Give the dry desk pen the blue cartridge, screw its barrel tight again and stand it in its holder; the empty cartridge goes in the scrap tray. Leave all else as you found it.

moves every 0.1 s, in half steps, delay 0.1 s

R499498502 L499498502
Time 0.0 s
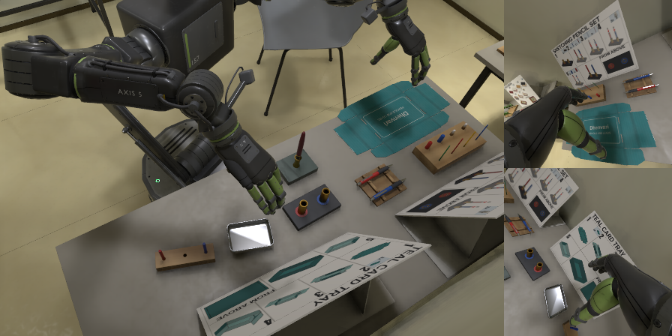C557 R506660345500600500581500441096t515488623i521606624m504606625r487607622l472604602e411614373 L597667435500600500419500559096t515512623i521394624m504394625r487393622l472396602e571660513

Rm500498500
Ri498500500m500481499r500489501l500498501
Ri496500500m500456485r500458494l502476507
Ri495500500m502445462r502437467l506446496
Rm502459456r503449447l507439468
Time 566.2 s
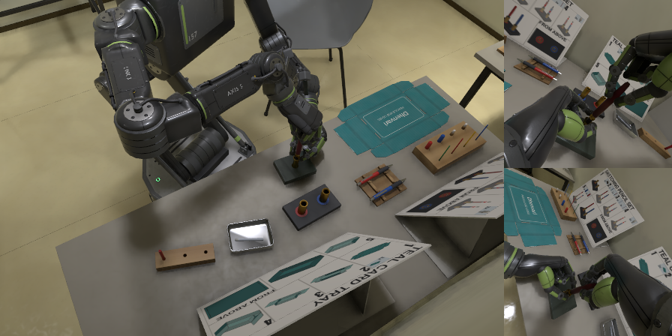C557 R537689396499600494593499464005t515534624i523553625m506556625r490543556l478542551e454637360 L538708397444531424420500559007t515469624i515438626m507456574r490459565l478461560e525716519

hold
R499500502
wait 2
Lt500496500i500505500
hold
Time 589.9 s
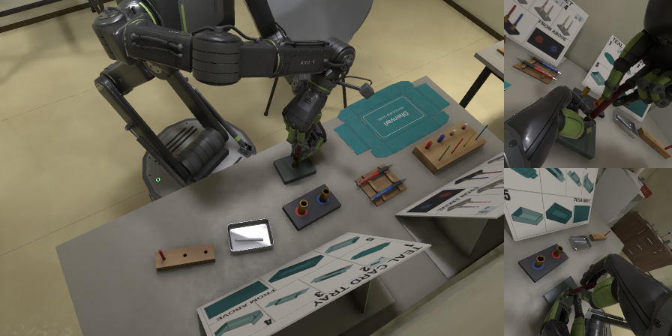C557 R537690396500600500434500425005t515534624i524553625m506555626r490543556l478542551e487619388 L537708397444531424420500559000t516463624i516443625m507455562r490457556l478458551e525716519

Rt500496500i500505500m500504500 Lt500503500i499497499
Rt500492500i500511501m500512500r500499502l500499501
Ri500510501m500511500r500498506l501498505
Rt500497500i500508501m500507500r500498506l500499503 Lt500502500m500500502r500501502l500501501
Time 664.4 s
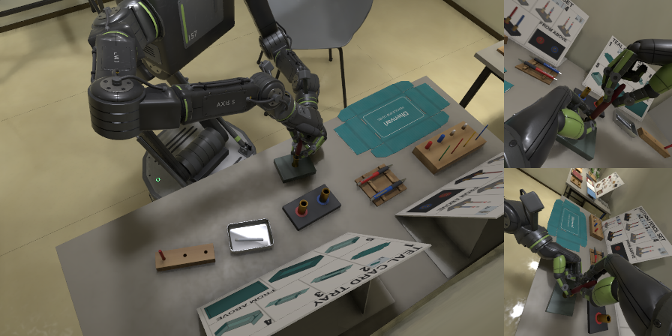C557 R537690397500600500599500513003t515537624i524555626m506557625r490543556l478542551e446623360 L538708398444531424420500559000t516463624i516443625m507456566r490459558l479459553e525716520

Ll500499499
Lm500500498
Lt501485495i503517494r500499499
Lt501487496i502514495m500500499l500500499
Lt501490497i502511496
Lt501492498i502510497
Lt500493498i501508497
Lt500494498
Li501508497l501500501
Rt502516494i498490496 Lt500495498i501507498m500500501
Lt500493498i501508497r500501501
Lt501488496i502513495
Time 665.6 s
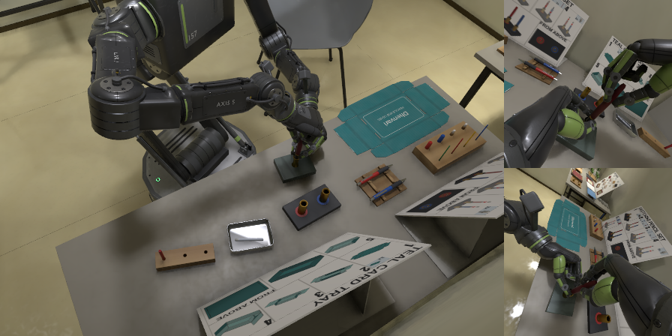C557 R537690397500600500599500513003t515538624i524555626m506557625r490543556l478542551e446623360 L538708398444531424420500559000t516464624i516443625m507455563r490457556l478458551e525716520

Lt501486495i503515494
Li503515494r500499499
Lm500500499
Ll500500499
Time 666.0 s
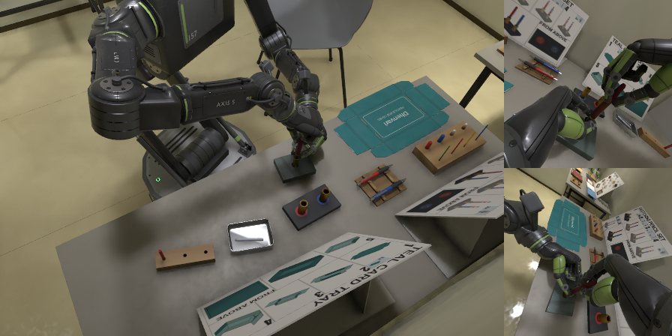C557 R537690397500600500599500513003t514538624i524555625m505557625r490543556l478542551e446623360 L538708398444531424420500559000t516463624i517443625m507455564r490458557l478458552e525716520

hold
R499498502500502500500
R499496502500512500500
R501496502500522500500
R501496504500526500500
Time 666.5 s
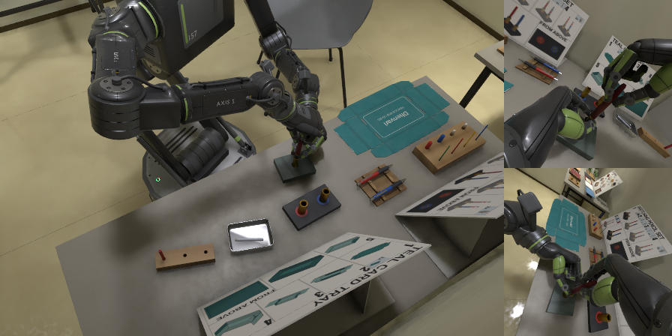C557 R536690397500600500600500509003t514537624i524555625m505557625r490543556l478542551e447622360 L538708398444531424420500559000t516463624i517443625m507455563r490457556l478458551e525716520

R501498502498526501500
R501498502498528501500e514488507
R499498502500528500500
R499498502500526500500
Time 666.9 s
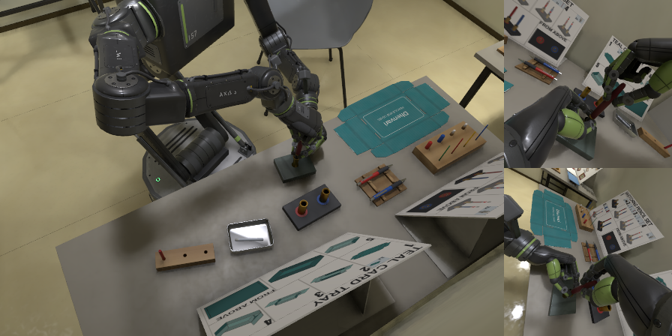C557 R537690397500600500599500488003t514537624i524555625m506557625r490543556l478542551e449621361 L537708398444531424420500560000t516463624i517443625m507455563r490457556l478458551e525716520

R499498502500526500500 Lt501486495i502517493
R499498502500528500500 Lt501488496i501516494
R501498502498528501500 Li502516494
R501498502498526501500
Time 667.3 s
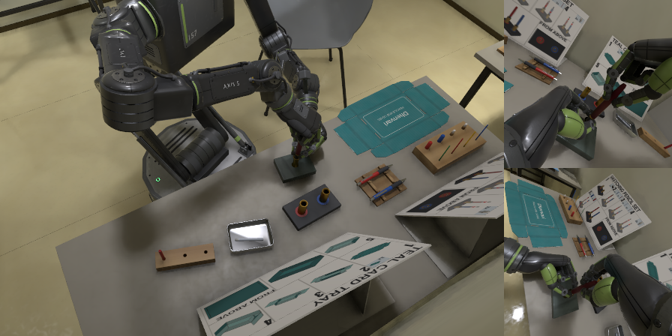C557 R537690397500600500595500468003t514537624i524555625m506557625r490543556l478542551e452620363 L538708398444531424420500560000t516462624i516443625m507455563r490457556l478458551e525715520

R499498502500526500500e520490511
R499496502500528500500
R499496502500528500500t504511497i498493498m500494498
R501496502500528500500
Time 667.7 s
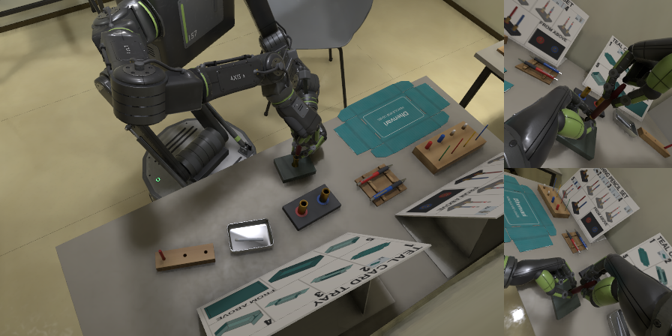C557 R537690397500600500586500449003t512538624i524554625m506557625r490543556l478542551e456619365 L538708398444531424420500560000t516462624i516443625m507455563r490457556l478458551e525716520

R501498502498524501500m500493497
R499498502498514501500t505512496
R499498502500506500500
Rt506513496
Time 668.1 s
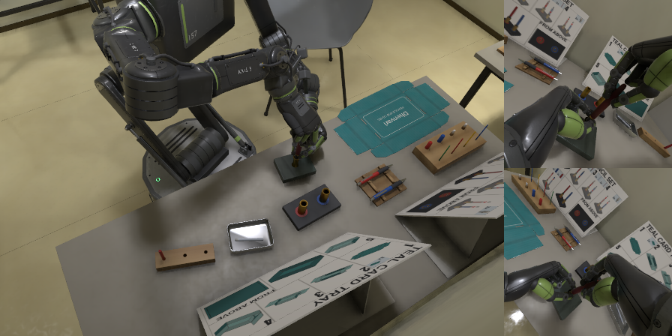C557 R537690397500600500576499435004t512537624i523553625m506558626r490543556l478542551e461618367 L538708398444531424420500560000t516462624i516443625m507455563r490457556l478458551e525716520

R498498501
Ri499494497
Rt506514495m500492496
Rt506515495
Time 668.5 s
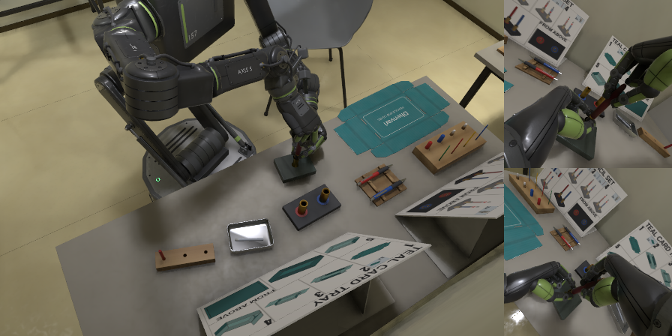C557 R537690397501600500576499435003t512537624i523553625m506558626r490543556l478542551e461618367 L538708398444531424420500560000t515462624i516443625m507455563r490457556l478458551e525716520

R498498501
Rt506515495i498493497
Rm500491496
Rt507516495
hold
Rt507517494 Lt501494498i501508497
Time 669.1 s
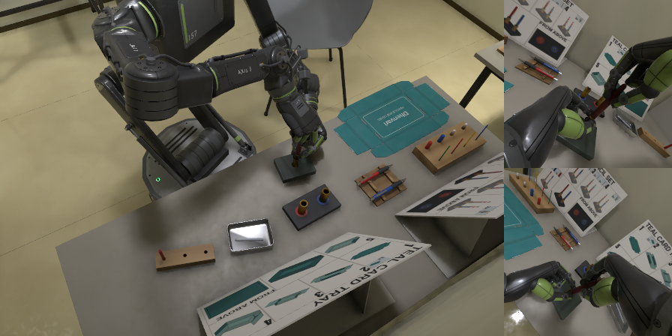C557 R537690397500600500576500435003t513537624i524553625m507557625r490543556l478542551e461618367 L538708398444531424420500560000t515462624i516443625m507455563r490457556l478458551e525716520

Ri498492497 Lt501500500i500501500
Rm499490495 Lt500502500i500498500
Lt500504500i500496500
Lt500504500
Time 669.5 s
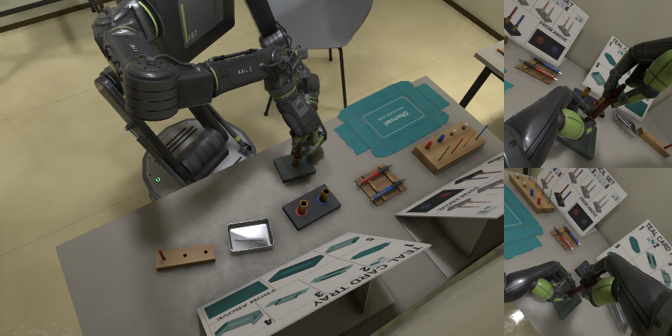C557 R537690397500600500576500435003t514537624i525554625m507557625r490543556l478542551e461618367 L538708398444531424420500560001t516464624i516441626m507455563r490457556l478458551e525716520

hold
Rt502517494i496490496m500493497 Lt500502500i499498500m500500502r500500503l500501501
Lm500501507r500502506l501502505
Lt499502501m500501505r500501504l500501504
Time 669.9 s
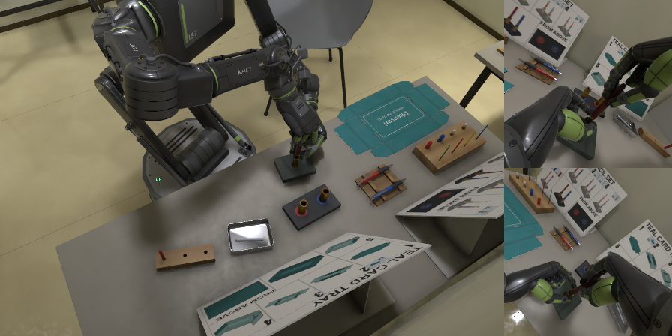C557 R537690397500600500576500435003t518537624i525555626m506555625r490543556l478542551e461618367 L538708398444531424420500559006t515468624i516438626m507455563r490457557l478459551e525716520

Lt500502501m499501507r500503504l501501506
R499498502t500517494 Lm499500505r500501504
Lm499500505r500501505l501501504
Lm500500502r500500502l500500502
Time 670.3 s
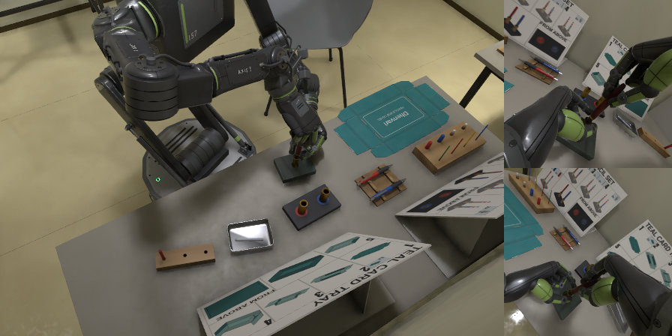C557 R537690397500600500576499435004t518537625i523556626m506555625r490543556l478542551e461618367 L538708398444531424420500559008t515470625i515437626m506457571r490460563l479461557e525716520

Rt500510497i499493498m500497499 Lm500500502r500500501l500500501
Rt500501500i500499500m500499500 Lm500500501r500500501
Rt500498500i500502500m500502500
Rt500496500i500504500m500504500
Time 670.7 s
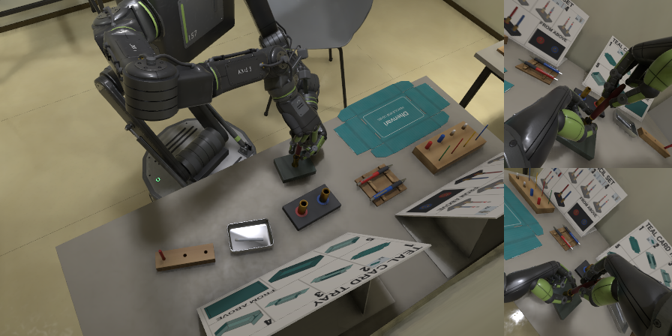C557 R537690397500600500576499435005t517536625i524556626m506556625r490543556l478542551e461618367 L538708398444531424420500559008t515470625i515437626m506457574r490460566l479461559e525716520

Rt500492499i500510499m500510499r500499502l500499501
Rt499490500i500512499m500513500r500499504l500498504
Rt498494499i500508499m500508500l501497504
Rt498497500i500502500m500502501r500499506l501499505
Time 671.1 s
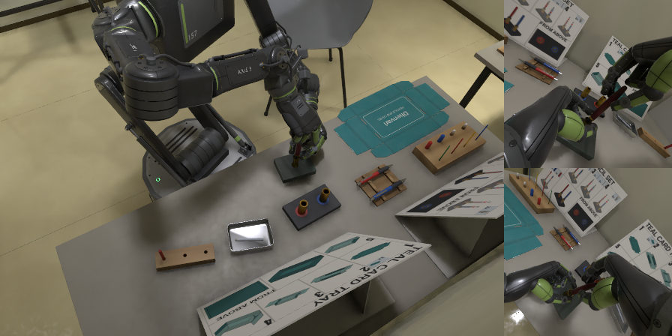C557 R537690397500600500576500435021t517529624i524565625m506565625r490542558l478541552e461618367 L538708398444531424420500559008t515470625i515437626m506457574r490460566l479461559e525716520

Rt499500500
Rm500499500r500499505l500500503
hold
Rl500500502
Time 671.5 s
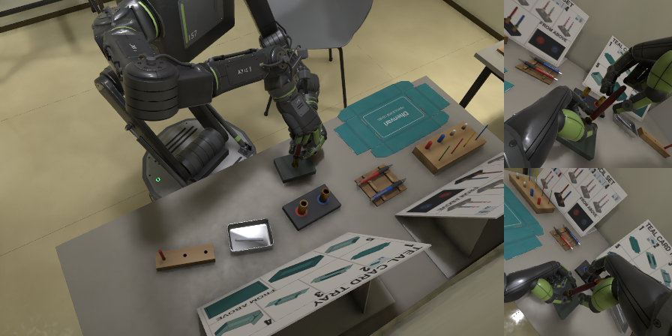C557 R537690397500600500576500435026t515526624i524568625m506567626r490541564l479540557e461618367 L538708398444531424420500559008t515470625i515437626m506457574r490460566l479461559e525716520

hold
hold
R499488502t500490500i500510500m500511500 L504494507t500510500i500490500
R499476502t499478500i500522500m500523500 L508490512t500522500i500478500
R501468502t500468500i500532500m500530501 L511488518t500532500i500468500
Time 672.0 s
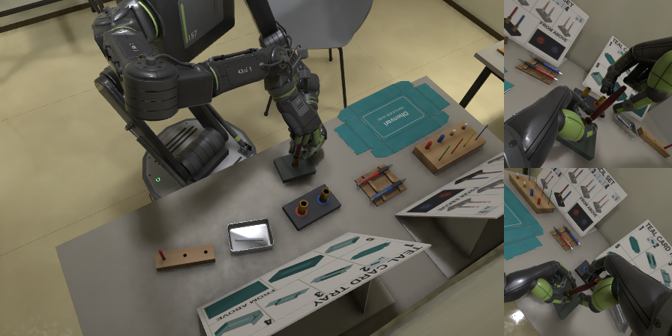C557 R537689397500600500576500435030t515524625i524570626m506569625r490540566l478540559e460618367 L538708398444531424420500559011t515472625i515435626m506457574r490460566l479461559e525716520

R502462501t500473499i500526499m500529500 L515488523t500531499i500470499
R500458500t500482497m500518499e491476506 L517486524t500521498i500481498
R498456499t500492498i500507498 L517484526t500511498i500490498
R493454496 L516482529
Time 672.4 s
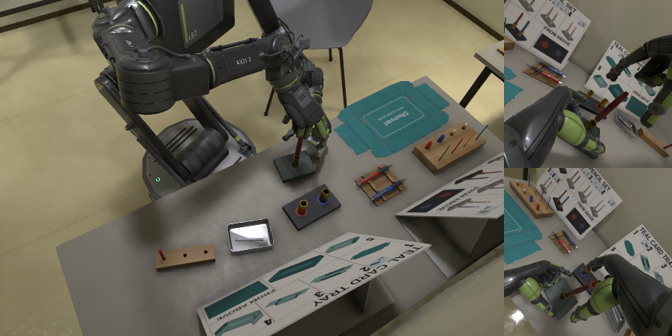C557 R537682397500600500576500435096t515491624i524602625m506604626r490540566l478540559e459614368 L541705403444531424420500559065t515508624i515398625m506456574r490460566l479461559e528714524

R487454491 L514480529
R479460483 L517476531
R471466477 L517472533
R466474472 L515472531
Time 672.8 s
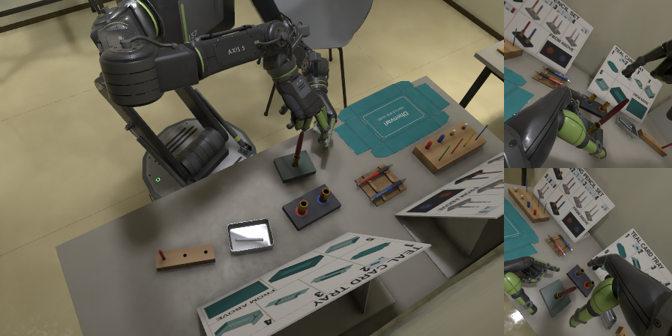C557 R534673394500600500576499435096t515487623i524606624m506606625r490540566l478540559e453610367 L545701409444531424420500559071t515512623i515396624m506456574r490460566l479461559e531712530

R463482469e451496488 L512472528
R462488467 L509470527
R464488468 L507470527
R464490468 L507468527
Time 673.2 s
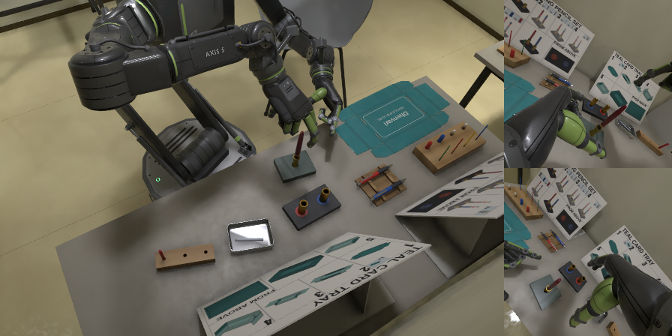C557 R527668388501600500576499435096t515487623i524606624m506606625r490540566l478540559e442610364 L548695415444531424420500559071t515512623i515396624m506456574r490460566l479461559e534710535

R464490468 L509470527
R465492470 L511470526
R466496474 L511472526
R470496475 L508474523
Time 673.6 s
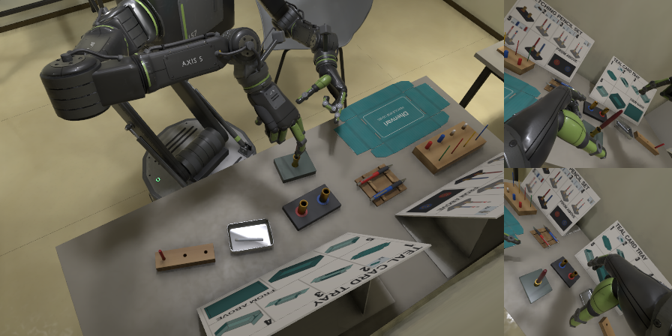C557 R519667380501600500576499435096t515487623i524606624m506606625r490540566l478540559e431613361 L550689421444531424420500559071t515512623i515396624m506456574r490460566l479461559e537707539

R473496476 L505476519
R477496483 L505482517
R483494490 L504486514
hold
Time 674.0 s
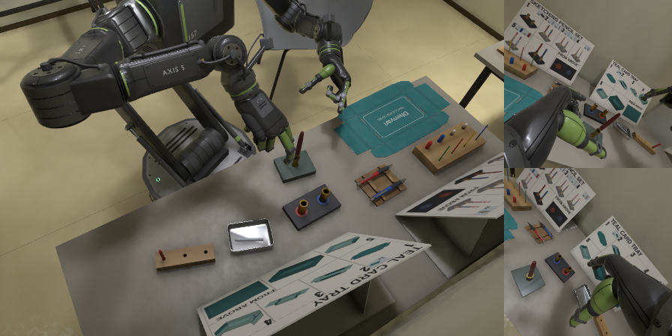C557 R513666375501600500576499435096t515487623i524606624m506606625r490540566l478540559e423616360 L552684425444531424420500559071t515512623i515396624m506456574r490460566l479461559e539704543

R498498499
Re501492502 L501498502
hold
hold
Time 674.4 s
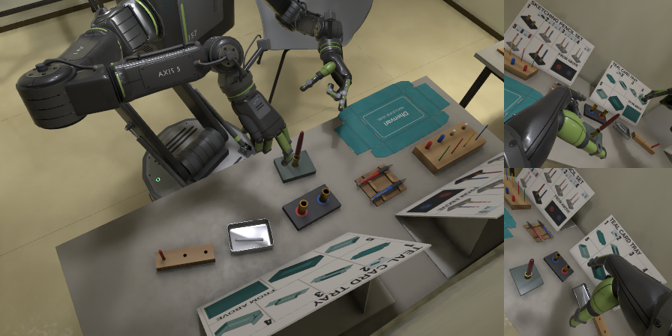C557 R512666374500600500576500435096t515487623i524606624m506606625r490540566l478540559e422616360 L553683426444531424420500559071t515512623i515396624m506456574r490460566l479461559e540704543

R499498502
hold
hold
hold
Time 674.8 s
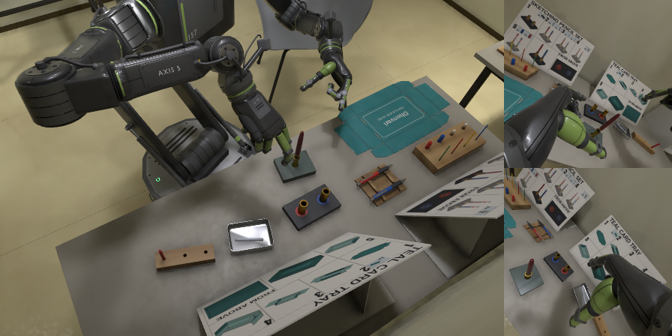C557 R512666374500600500576500435096t515487623i524606624m506606625r490540566l478540559e422615360 L553684426444531424420500559071t515512623i515396624m506456574r490460566l479461559e540703543

hold
R499498502
hold
hold
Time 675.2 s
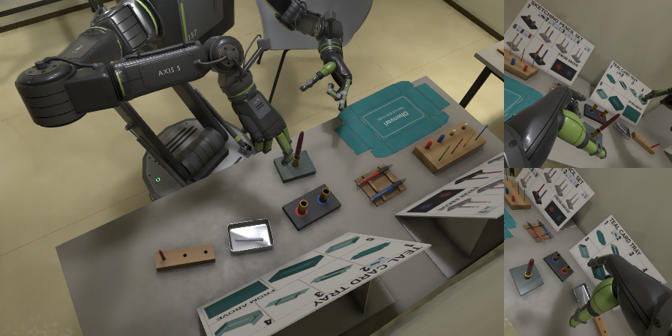C557 R512666374500600500576500435096t515487623i524606624m506606625r490540566l478540559e422615360 L553684426444531424420500559071t515512623i515396624m506456574r490460566l479461559e540703543

done
